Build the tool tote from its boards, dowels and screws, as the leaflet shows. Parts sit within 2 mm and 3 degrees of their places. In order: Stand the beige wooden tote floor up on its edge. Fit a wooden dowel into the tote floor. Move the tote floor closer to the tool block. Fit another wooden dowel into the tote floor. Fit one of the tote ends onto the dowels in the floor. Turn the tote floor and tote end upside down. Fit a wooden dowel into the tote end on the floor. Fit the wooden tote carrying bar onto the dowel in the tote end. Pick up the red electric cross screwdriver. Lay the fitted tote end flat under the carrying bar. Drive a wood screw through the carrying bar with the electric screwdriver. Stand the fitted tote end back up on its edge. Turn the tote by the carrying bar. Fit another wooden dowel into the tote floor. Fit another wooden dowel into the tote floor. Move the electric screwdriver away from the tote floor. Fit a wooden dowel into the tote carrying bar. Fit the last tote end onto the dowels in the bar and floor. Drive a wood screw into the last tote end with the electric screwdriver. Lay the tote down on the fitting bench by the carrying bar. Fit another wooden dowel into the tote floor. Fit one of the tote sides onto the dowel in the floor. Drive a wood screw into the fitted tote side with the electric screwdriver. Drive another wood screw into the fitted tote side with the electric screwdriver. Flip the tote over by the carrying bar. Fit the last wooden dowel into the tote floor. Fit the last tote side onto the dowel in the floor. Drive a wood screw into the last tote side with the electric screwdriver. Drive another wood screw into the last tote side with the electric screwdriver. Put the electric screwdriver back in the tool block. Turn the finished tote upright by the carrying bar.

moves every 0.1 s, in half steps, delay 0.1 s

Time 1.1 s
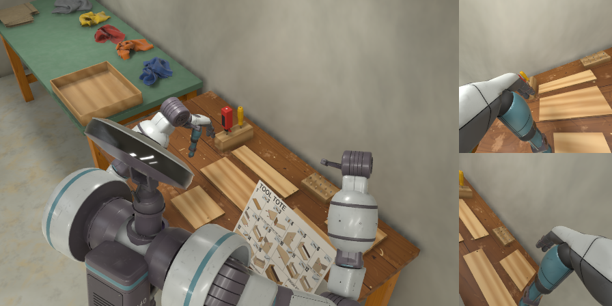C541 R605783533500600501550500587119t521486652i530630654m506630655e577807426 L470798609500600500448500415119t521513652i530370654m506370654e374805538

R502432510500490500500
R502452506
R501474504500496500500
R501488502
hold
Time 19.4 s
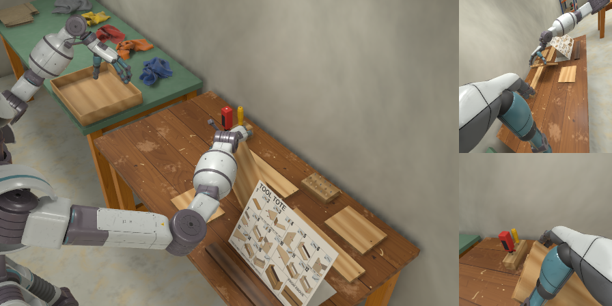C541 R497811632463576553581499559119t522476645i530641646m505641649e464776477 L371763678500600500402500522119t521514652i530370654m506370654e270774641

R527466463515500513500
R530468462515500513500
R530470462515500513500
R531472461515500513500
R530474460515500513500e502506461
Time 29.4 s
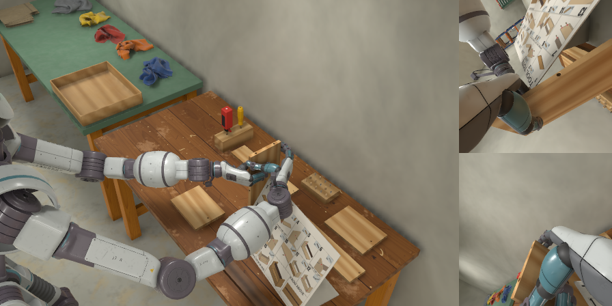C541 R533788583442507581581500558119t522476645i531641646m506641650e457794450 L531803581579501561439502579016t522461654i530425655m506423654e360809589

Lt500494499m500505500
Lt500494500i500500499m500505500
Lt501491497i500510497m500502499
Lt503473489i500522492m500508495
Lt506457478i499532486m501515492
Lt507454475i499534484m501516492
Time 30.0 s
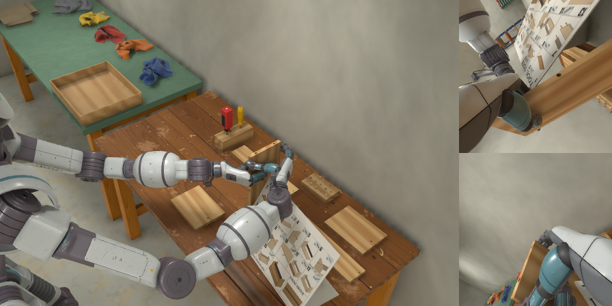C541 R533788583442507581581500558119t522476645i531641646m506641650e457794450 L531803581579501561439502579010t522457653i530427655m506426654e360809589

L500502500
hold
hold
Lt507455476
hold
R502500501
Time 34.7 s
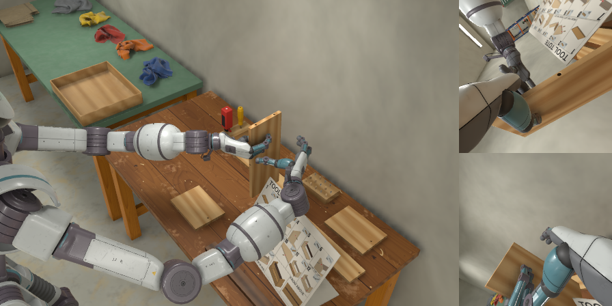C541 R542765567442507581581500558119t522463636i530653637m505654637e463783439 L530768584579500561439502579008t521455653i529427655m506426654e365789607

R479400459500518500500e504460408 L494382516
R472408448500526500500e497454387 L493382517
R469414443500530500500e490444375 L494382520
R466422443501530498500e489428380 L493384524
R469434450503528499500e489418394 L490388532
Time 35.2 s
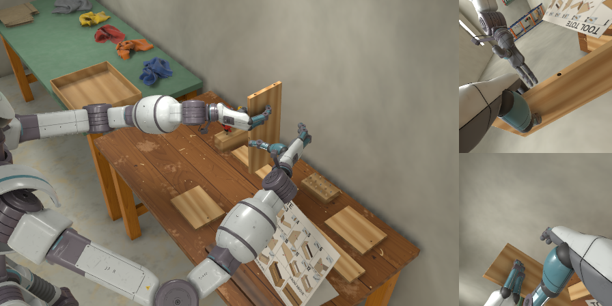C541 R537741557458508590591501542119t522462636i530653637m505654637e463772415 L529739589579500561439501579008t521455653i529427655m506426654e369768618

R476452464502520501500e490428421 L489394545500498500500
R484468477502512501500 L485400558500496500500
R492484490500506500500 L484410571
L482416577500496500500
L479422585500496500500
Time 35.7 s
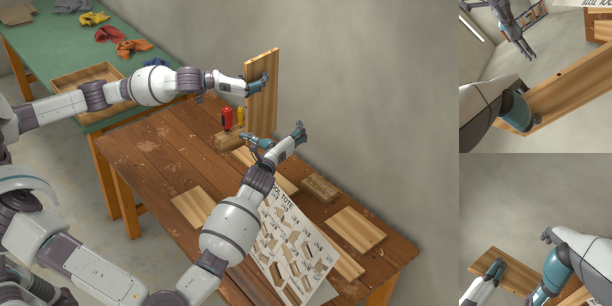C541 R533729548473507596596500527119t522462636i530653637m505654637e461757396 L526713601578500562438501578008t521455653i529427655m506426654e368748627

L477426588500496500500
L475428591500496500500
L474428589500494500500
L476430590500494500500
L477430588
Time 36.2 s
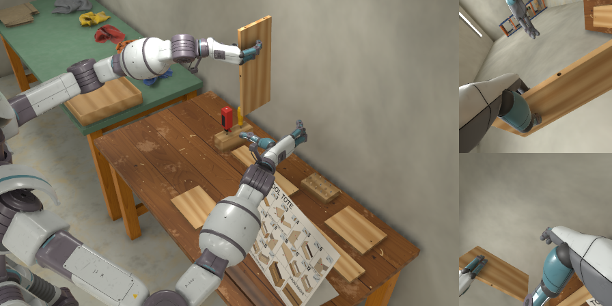C541 R533729548473507596596500527119t522462636i530653637m505654637e461756396 L520695624576500565435501576008t521455653i529427655m506426654e360732635

L476430590500496500500t506456477i500534483m500516492
L476430590501494498500
R498500499 L477436584
L480440573500496500500
L483454554
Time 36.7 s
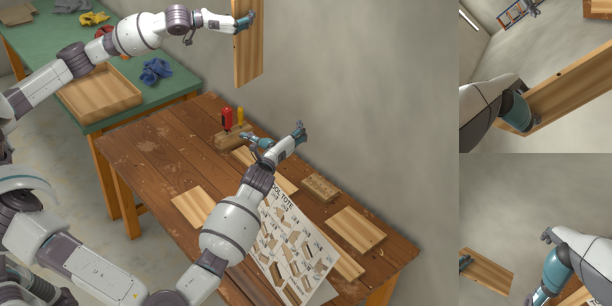C541 R533729548473507596596500527119t522462636i530653637m505654637e461757396 L515678647573500568432501573008t521455653i529427655m505426654e353717639

L488472535500498500500
L495486518
hold
hold
L499498497
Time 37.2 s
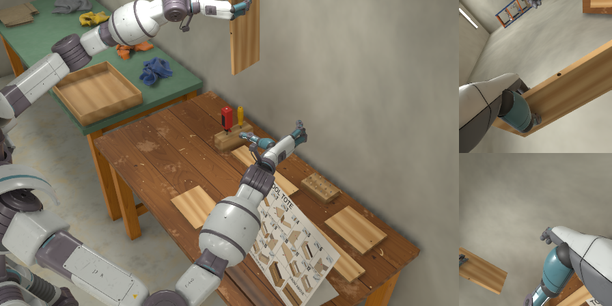C541 R533729548473507596596500527119t522462636i530653637m505654637e461757396 L513672655572500569431501572008t521455653i529427655m505426654e351711640

hold
hold
L498496499
L497496498
hold
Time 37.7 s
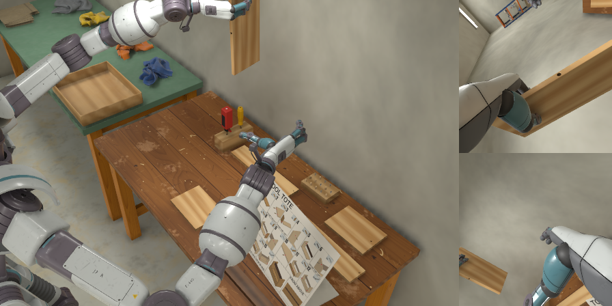C541 R533729548473507596596500527119t522462636i530653637m505654637e461757396 L513671655572500569431501572008t521455653i529427655m505426654e351711640

R498498499
hold
hold
hold
B500498502
B501494505
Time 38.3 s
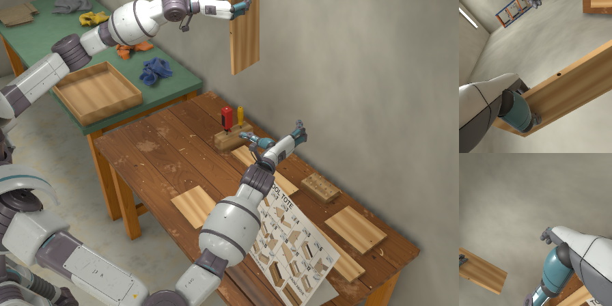C541 R532729548473507596596500527119t522462636i530653637m505654637e462756396 L512671655572500569431501572008t521455653i529427655m505426654e350711640

B501490509
B501486513
B502483516
B503480519
B503477521
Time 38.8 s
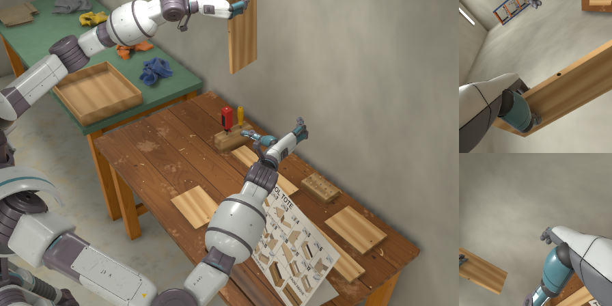C541 R534729552470507595595500530119t522462636i530653637m505654637e468756397 L510671658570500572428501570008t521455653i529427655m505426654e349711637

B503474524
B503472527
B504469529
B504466531
R501500498 B505464533
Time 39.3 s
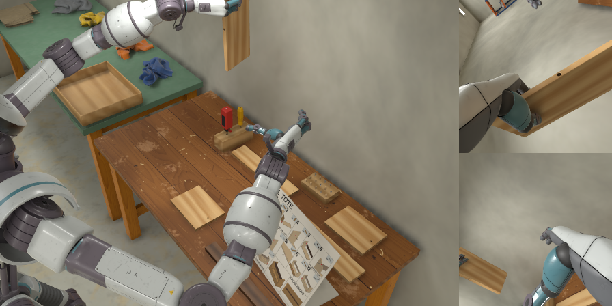C541 R537729561462507592592500538119t522462636i530653637m505654637e485756401 L504671664563500578422501563008t521455653i529427655m505426654e345711629

B505463535
B505462536
L500498500 B505460537
B506459538
B506459539
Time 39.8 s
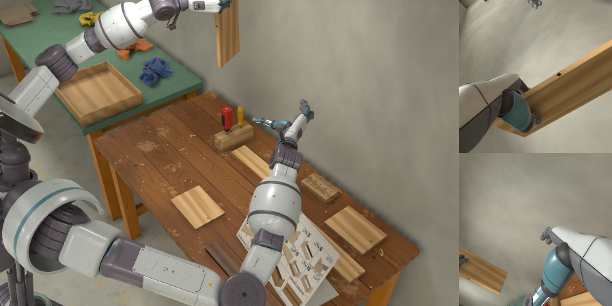C541 R541729574451507587587500550119t522462636i530653637m505654637e509757409 L495671672553500585415501553008t521455653i529427655m505426654e342711618

B506459539
B505458539
B505459538
B505460538
B506461536
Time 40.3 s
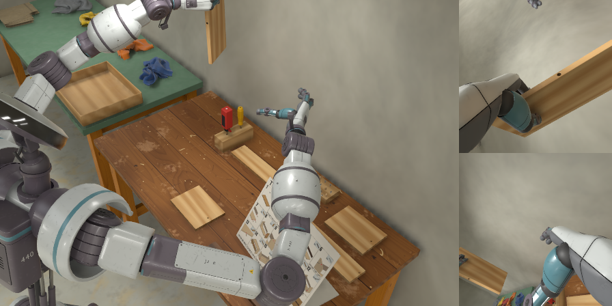C541 R543729589439507579579500561119t522462636i530653637m505654637e534757421 L484671680541500591409501541008t521455653i529427655m505426654e339711605

B505462535
B505464534
B504466532
B504468530
B504470528
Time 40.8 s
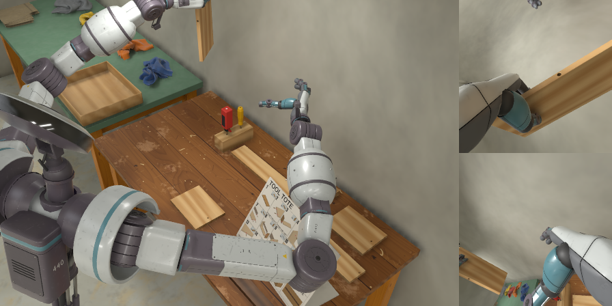C541 R543729602430507571571500570119t522462636i530653637m505654637e554757435 L473671685529500596404501529008t521455653i529427655m505426654e339711593

B504473525
B503476522
B502479519
B502482517
B502486514
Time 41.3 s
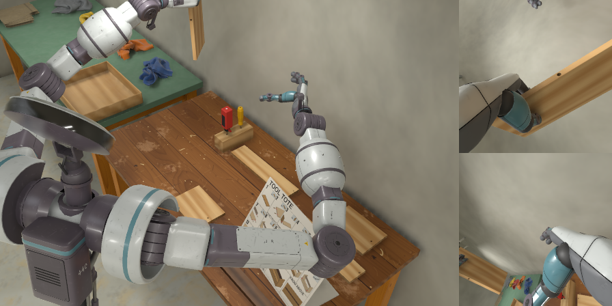C541 R542729612424507564565500576119t522462636i530653637m505654637e568757446 L465671689521500598402501521008t521455653i529427655m505426654e340711585

B501489510
B500493507
B500496503
hold
hold
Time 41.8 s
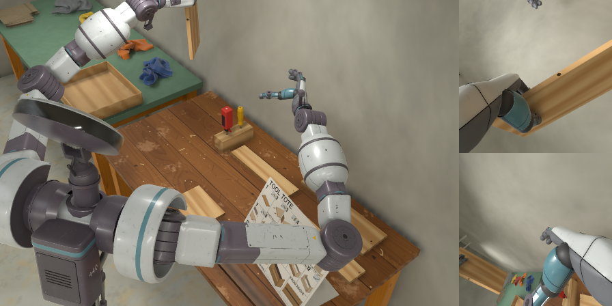C541 R541729615422507562562500578119t522462636i530653637m505654637e573756450 L462671689517500598402501517008t521455653i529427655m505426654e340711582

Lt505456477m502517491
hold
hold
hold
L498512494
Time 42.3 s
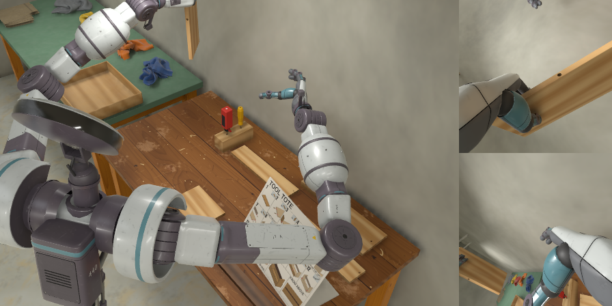C541 R541729615422507562562500578119t522462636i530653637m505654637e573756450 L462671689517500598402501517008t521455653i529427655m506426654e340711582

L496530489
L492552484
L492564477500498500500
L490582472
L488598468500498500500
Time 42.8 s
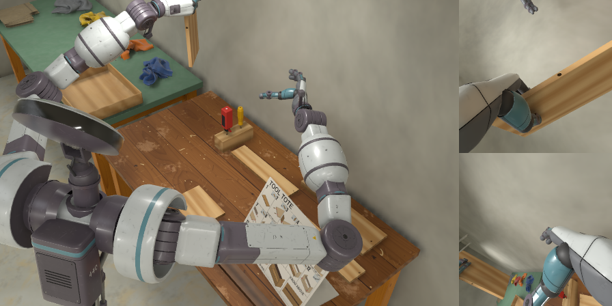C541 R541729615422507562562500578119t522462636i530653637m505654637e573756450 L460680686517500599401501517008t521455653i529427655m506426654e336719582

L488604466502498499500
L485606465502496499500
L487608464
L487608464501496502500
L487610464
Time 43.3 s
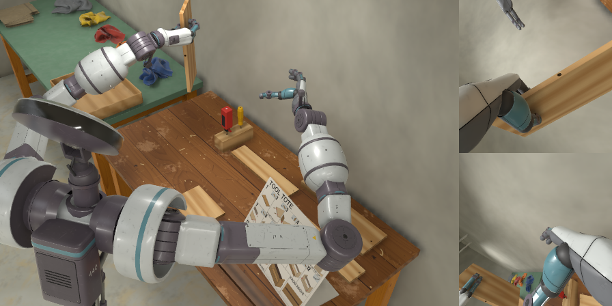C541 R541729615422507562562500578119t522462636i530653637m505654637e573756450 L457707678515500599401501515008t521455653i529427655m506426654e328742579

L489608464500496500500
L487610464500496500500
L487608464
L485608465501496502500
L485610465
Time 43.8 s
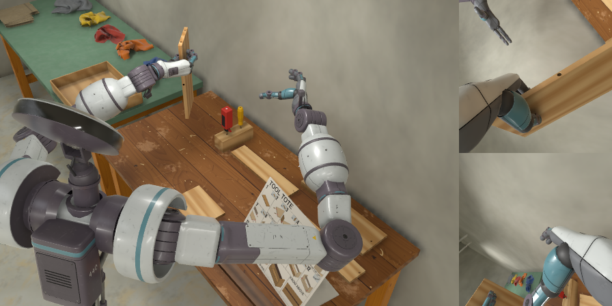C541 R541729615422507562562500578119t522462636i530653637m505654637e573756450 L453738668512500599401500512008t521455653i529427655m506426654e322769570

L487608464500496500500
L487608464
L489608464
L487608464503498501500
L487604464
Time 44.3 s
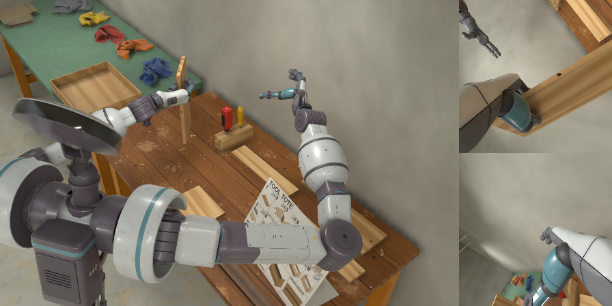C541 R541729615422507562562500578119t522462636i530653637m505654637e573756450 L450763660510501600400500510008t521455653i529427655m506426654e319786560

L486596469
L490580474
L493568481
L498560488
L498556494
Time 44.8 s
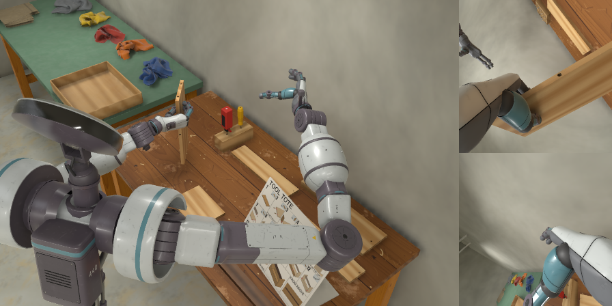C541 R541729615422507562562500578119t522462636i530653637m505654637e573756450 L446786653509500600400500509008t521455653i529427655m506426654e318802547

L499546498
L499532498
L501516497
hold
hold
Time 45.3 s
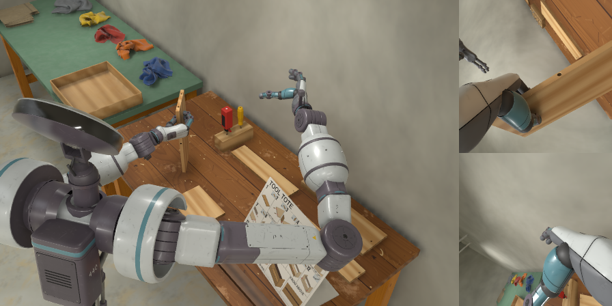C541 R541729615422507562562500578119t522462636i530653637m505654637e573756450 L446797652509500600400500509008t521455653i529427655m506426654e320808541

hold
hold
L498498501
L499498503
hold
hold
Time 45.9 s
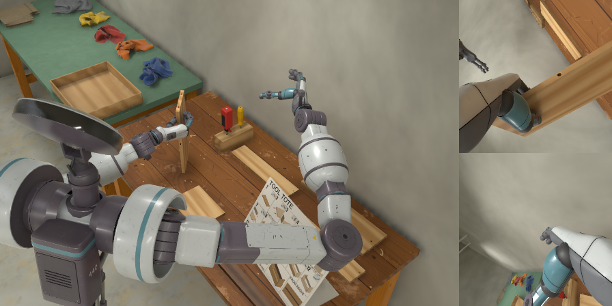C541 R541729615422507562562500578119t522462636i530653637m505654637e573756450 L446797652509500600400500509008t521455653i529427655m506426654e320808541

hold
L500506500497500499500
L500514500
L499518503497500499500
L499518503497500499500
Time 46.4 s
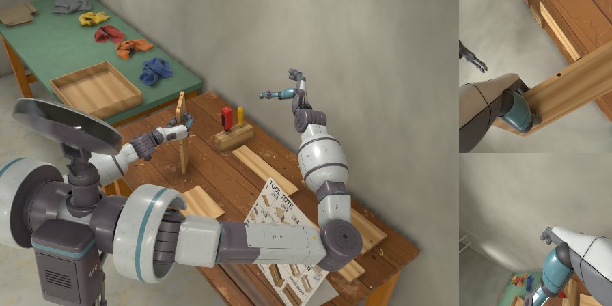C541 R541729615422507562562500578119t522462636i530653637m505654637e573756450 L446799653509501600400500509008t521455653i529427655m506426654e320809541

L499514503
L498514501497500499500
L498508501i499535482
hold
hold
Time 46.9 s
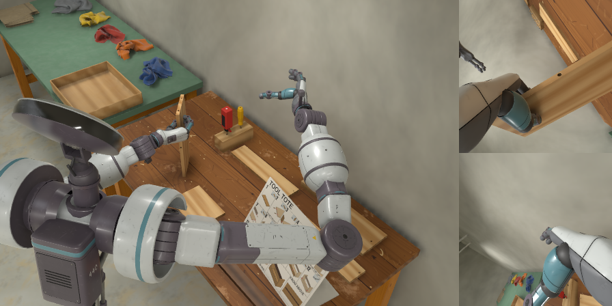C541 R541729615422507562562500578119t522462636i530653637m505654637e573756450 L446803653509503600400502509008t521455653i530428655m506426654e320810539

hold
L501504497
L502508499
hold
hold
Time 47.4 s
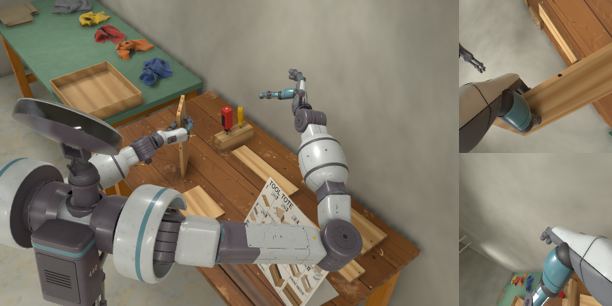C541 R541729615422507562562500578119t522462636i530653637m505654637e573756450 L446804653509503600400502509008t521456653i530428655m506426654e321811539

hold
L499502498
Rt500502502i498497503m500491503
Rt500508508i495490510m500458506
Rt501516512i493481514m501416484 Lt506456477
Rt497521513i494478513m503416463
Rt501516509i496484508m504444455
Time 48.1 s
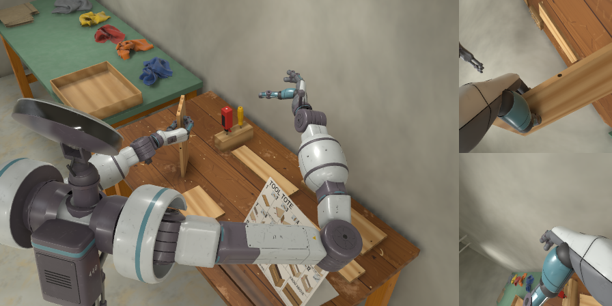C541 R541729615422507562562500578119t522473645i524641648m505591636e573757450 L446804653509503600400502509008t521456653i530428655m506426654e321811539

hold
Rt501503502
Rm500498493
hold
hold
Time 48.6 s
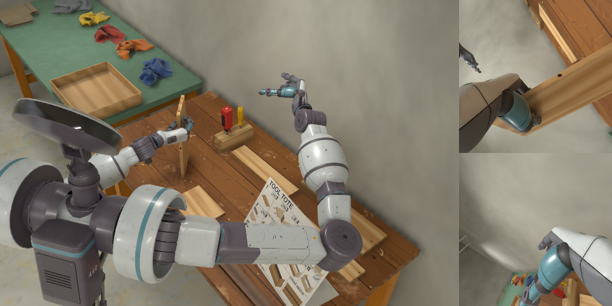C541 R541729615422507562562500578085t521486652i522627653m509555597e573756450 L446804653509503600400502509008t521456653i530428655m506426654e321811539

Re507478495
Re512458491
Re514450491
Re512452491
Re509456495
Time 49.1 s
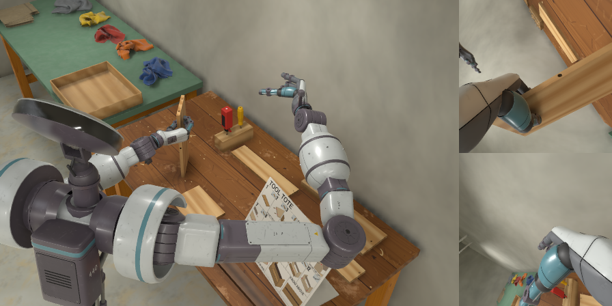C541 R541729615422507562562500578084t521486652i522627654m508555593e575750449 L446804653509503600400502509008t521456653i530428655m506426654e321811539

Re508456493 L500502500
R502500499e507460495 Lt507456477
Re505466496
Re505468496
Re504468499
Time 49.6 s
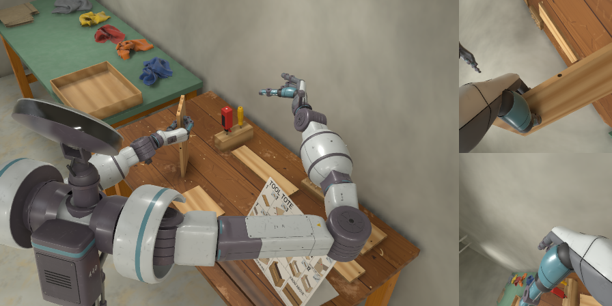C541 R541729615422507562562500578084t521486652i522627654m508555593e577740448 L446804653509503600400502509008t521456653i530428655m506426654e321811539

Re504472499
hold
Re502478499
hold
Re502476499
